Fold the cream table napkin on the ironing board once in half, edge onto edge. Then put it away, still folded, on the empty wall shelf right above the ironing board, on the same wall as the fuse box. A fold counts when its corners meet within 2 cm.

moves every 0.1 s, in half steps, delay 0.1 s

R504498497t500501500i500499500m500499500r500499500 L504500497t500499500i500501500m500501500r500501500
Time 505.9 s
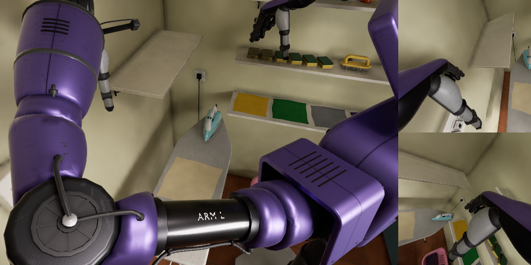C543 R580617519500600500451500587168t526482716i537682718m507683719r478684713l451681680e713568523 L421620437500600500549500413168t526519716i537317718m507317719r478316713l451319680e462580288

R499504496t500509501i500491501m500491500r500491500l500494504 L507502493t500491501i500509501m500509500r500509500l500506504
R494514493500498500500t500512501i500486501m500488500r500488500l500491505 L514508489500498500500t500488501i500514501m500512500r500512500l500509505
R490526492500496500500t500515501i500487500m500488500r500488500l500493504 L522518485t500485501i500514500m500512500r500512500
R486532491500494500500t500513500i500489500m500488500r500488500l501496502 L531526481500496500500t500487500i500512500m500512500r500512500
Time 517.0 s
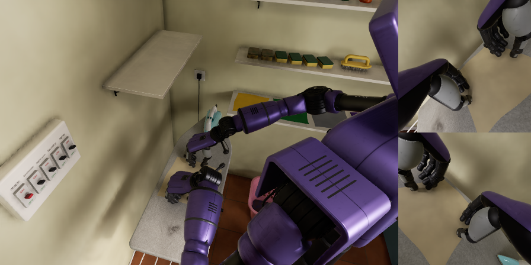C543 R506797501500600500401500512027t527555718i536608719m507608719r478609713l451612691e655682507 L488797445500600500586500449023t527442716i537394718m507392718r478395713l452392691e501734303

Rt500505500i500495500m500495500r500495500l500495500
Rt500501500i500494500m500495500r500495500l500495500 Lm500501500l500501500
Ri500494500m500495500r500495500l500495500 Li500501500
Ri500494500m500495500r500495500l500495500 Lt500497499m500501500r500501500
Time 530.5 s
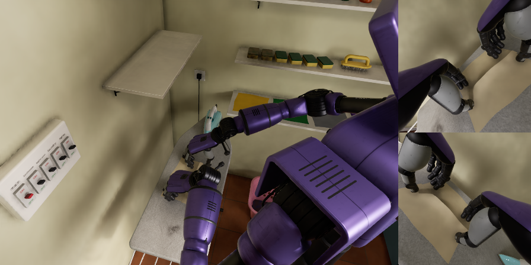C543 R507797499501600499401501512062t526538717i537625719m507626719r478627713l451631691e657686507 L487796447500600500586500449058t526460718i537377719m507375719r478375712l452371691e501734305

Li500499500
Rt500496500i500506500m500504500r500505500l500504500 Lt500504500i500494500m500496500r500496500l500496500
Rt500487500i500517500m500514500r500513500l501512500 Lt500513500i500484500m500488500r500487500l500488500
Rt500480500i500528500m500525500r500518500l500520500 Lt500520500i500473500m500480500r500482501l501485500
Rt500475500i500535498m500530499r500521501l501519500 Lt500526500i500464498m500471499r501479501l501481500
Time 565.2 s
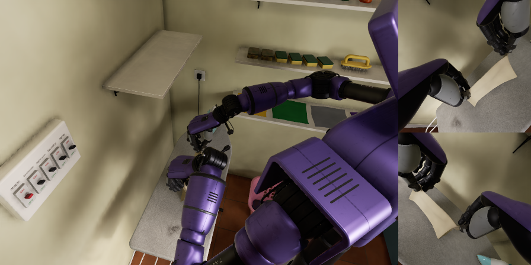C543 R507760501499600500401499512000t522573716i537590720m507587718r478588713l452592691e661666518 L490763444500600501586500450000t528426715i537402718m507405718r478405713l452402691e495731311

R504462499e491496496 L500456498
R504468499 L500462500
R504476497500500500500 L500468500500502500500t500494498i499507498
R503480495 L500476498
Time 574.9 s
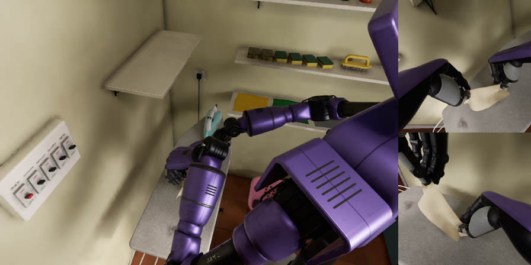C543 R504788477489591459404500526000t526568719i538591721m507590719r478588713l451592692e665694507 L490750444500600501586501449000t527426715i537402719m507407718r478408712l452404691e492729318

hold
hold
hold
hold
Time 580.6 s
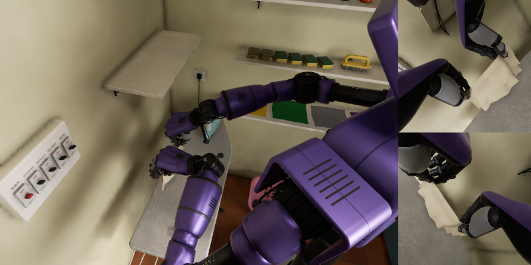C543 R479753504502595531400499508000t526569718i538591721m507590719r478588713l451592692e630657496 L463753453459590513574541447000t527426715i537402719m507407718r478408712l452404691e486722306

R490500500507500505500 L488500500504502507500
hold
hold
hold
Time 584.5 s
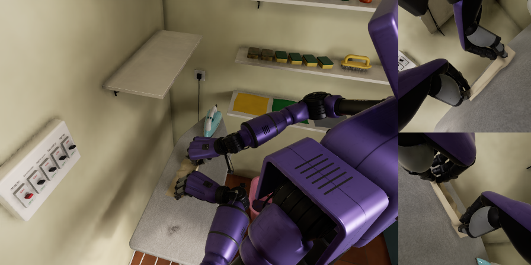C543 R506787495493592538401489508000t526569718i538591721m507590719r478588713l451592692e656689505 L490787445448583518567553449000t527426715i537402719m507407718r478408712l452404691e507736297

R526530489e506510499 L528528488500500500500
R522522489e491478508 L521522492500500500500
R521520494500500498500e482462512 L517518494
R516512497e479462508 L513514495500500500500
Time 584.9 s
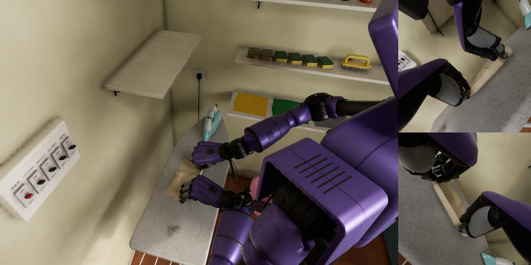C543 R512794493492592538401488508000t526569718i538591721m507590719r478588713l451592692e660691506 L496793443446582518567555449000t527426715i537402719m507407718r478408712l452404691e512738296

R510506498e480468504 L513510495
R506502501 L507504496
hold
hold
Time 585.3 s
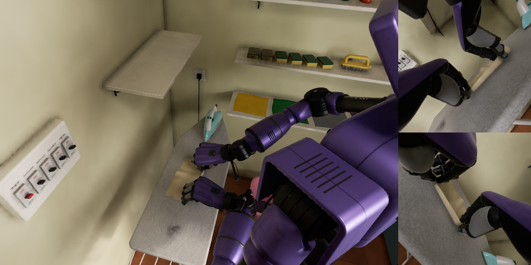C543 R513795493491592539401488507000t526569718i538591721m507590719r478588713l451592692e658685508 L498795442446582518567555449000t527426715i537402719m507407718r478408712l452404691e514739296

hold
R506500499t502519494 L504494497
R509498496500500500500t502511496i499496498m500503499r499506501l500506500 L507490496t500499499i499502498m500495500r500495501l500495501
R515496495t501495498i499510499m500514500r500510499l500512500e497488505 L513490495t500512502i500493500m500487502r500488500l500489500
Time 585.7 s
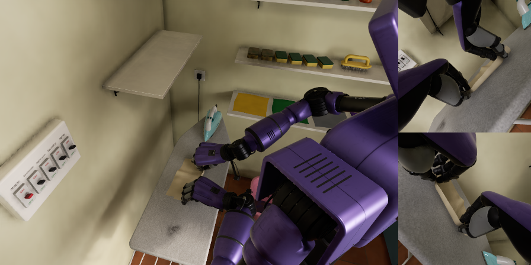C543 R514794493492592538401488507000t526568718i538591721m507590719r478588713l451592692e658685508 L498794442447583518567554449000t527426715i537402719m507407718r478408712l452404691e514739296

R521496494t501484499i499513498m500519500r500519500l500518500e493478507 L519494492t500521502i500486500m500484501r501486499l500486500
R525494491t501481500i499520500m500518501r501513499l501511499e494472509 L525496491t500521502i500486501m500486501r500489499l501490499
R528496488t500486501i500516500r500513500l501511500e490468510 L527498490t499512501r500489501l500489500
R526494489t500496500r500508500l500508500e488464511 L529498490
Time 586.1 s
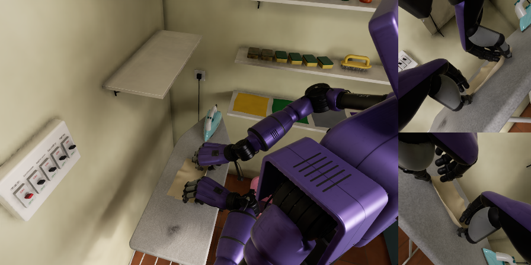C543 R518794492491592538401487508030t526553717i536608720m507611719r479606712l452609691e659681511 L502793441447583518567554449031t527446717i537389719m507389719r478393712l452389691e516739296

R523490493e487466509 L527496492
R514484499497500496500 L515492495496500493500t500502500r500499500
R505482503493500493500 L504486497495500487500t500501500
R505484505486500493500 L498482500494498481500
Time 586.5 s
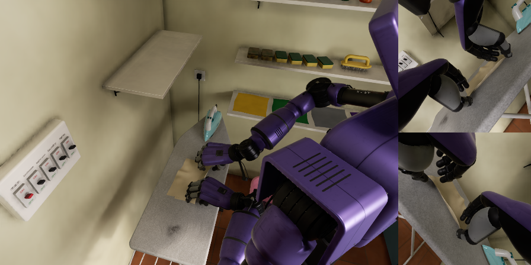C543 R523792491491593537401487508035t527551717i536613720m507613719r478613712l452617691e660675514 L507792440449584517568552449035t526449717i537388719m507388719r478387713l452383691e518741295

R505482505482500493500 L500480500493498477500
R509480506482500493500 L500476500491498477500e479500529
R507476505483500495500 L500476498491498477500
R507478503483500497500 L498478498493498477500
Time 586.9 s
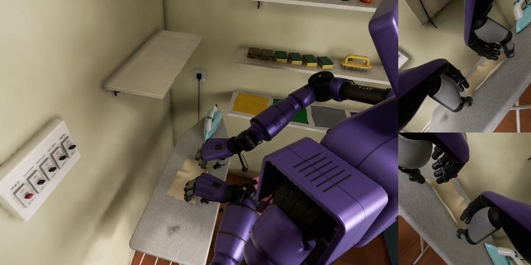C543 R524789492496597526401493508035t526551717i536613720m507613719r478613712l452617691e661669518 L507788440465593511577535447036t526449717i537387719m507388719r478387713l452383691e515739296

R507478505483502497500 L498480500494498479500
R507480507483502495500 L500478500494498481500
R507480505483500495500 L502478500494498479500
R507478505483500497500 L500480500494498479500
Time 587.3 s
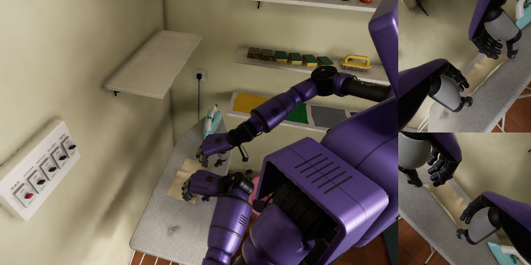C543 R526785492499599513400498509035t526551717i536613720m507613719r478613712l452617691e664663521 L508785440483598506582517446036t526449717i537387719m507388719r478387713l452383691e512739299

R509478502483502497500 L498482500492498481500
R509482504485502497500 L500482500492498483500e485502544
R507486503489500498500 L500484498495498487500
R504492499494500499500 L500490498499500494500
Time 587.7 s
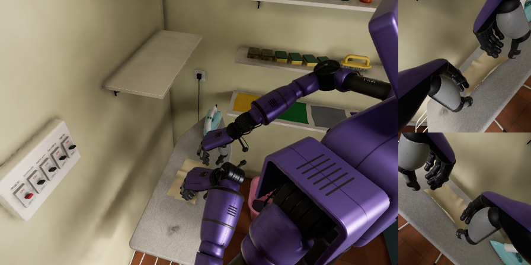C543 R527781493501600501400501509035t526551717i536613720m507613719r478613712l452617691e666657524 L509781440499600500584501446036t526449717i537387719m507388719r478387713l452383691e510738303

hold
L502500498
hold
hold
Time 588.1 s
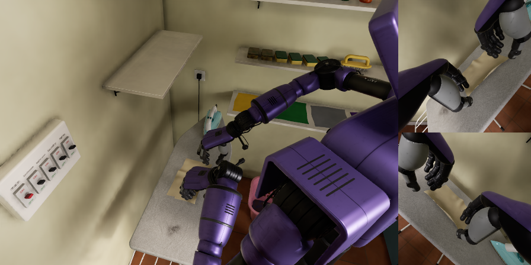C543 R527781493501600499400501510035t526551717i536613720m507613719r478613712l452617691e667656524 L509780440501600500584499446036t526449717i537387719m507388719r478387713l452383691e509738304

hold
hold
R505502495
hold
hold
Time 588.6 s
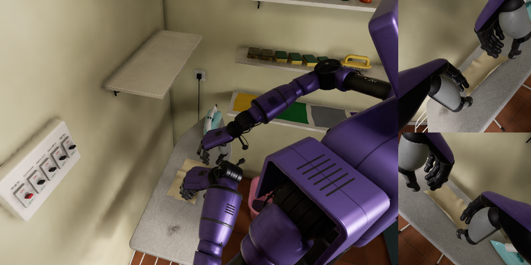C543 R527781493501600500400501510035t526551717i536613720m507613719r478613712l452617691e667656524 L509781440501600500584499446036t526449717i537387719m507388719r478387713l452383691e509738304

R504498497
hold
R506498499t500492501i500508500m500509500r500509500l500509500 Lt500509500i500491500m500491500r500491500l500491500
R510500500500502498500t500483501i500517500m500517500r500515500l500517500 L502498498500498498500t500517500i500483500m500483500r500486500l500483500
R515504501500504498500t500476500i500521500m500517500r500516501l500522500 L501502496498496498500t500524500i500478500m500483500r500476500l501480500
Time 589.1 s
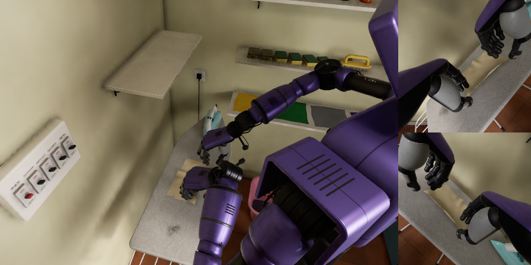C543 R527781493501600500400501510039t526550717i536615720m507614719r478615712l452619691e667656525 L509781440501600500584499446039t526451717i537386719m507386719r478385713l452381691e509738304

R519508502500506498500t500481500i500518500m500518500r500517500l501516500 L501508496498496498500i500482500m500482500r500484500l500484500
R521518504500506498500r500513500l500510500 L502518498i500490500r500489500l500490500
R518526500500504498500 L502526498500498500500
R514536497 L501534496500496500500
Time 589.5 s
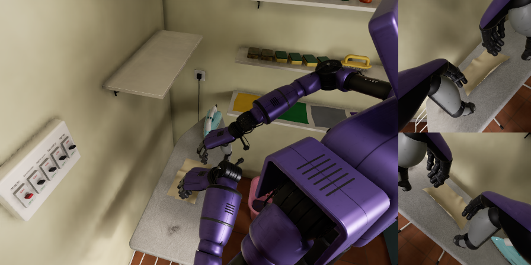C543 R530783495502600499401502514086t526526718i537638720m507638720r478637713l452642691e669658525 L509783440502600499586497448086t526474717i537362719m507362719r478362713l452358691e510739304

R505538497502500498500 L499538496500498500500
R504536497 L500536498
R501532496 L502534498
R503526495 L502528498e498504513
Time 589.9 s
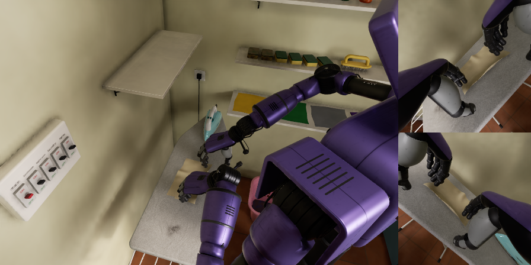C543 R532791495503600499401504514088t526525718i537639720m507639720r478640713l452643692e669662524 L509791439503600498586497449088t526475717i537361719m507361719r478360713l452357691e512740303

R504518497 L502520498
R504510497 L502510498
hold
hold
